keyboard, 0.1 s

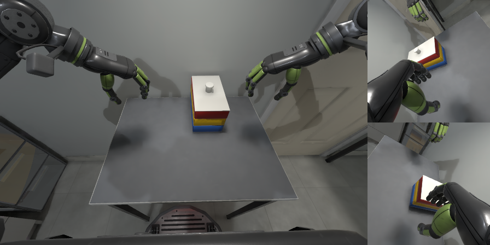R 234 258 320, 0 100 0, -95 0 31, 56, tips 15 11 124, 21 82 126, 4 83 125, -13 82 122, -28 85 109. L -151 259 308, 0 100 7, -93 3 -35, 56, tips 15 -11 124, 21 -82 125, 4 -82 126, -13 -83 121, -28 -85 109. Base. Camera 491, 0 77 64, 100 0 0

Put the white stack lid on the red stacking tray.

-
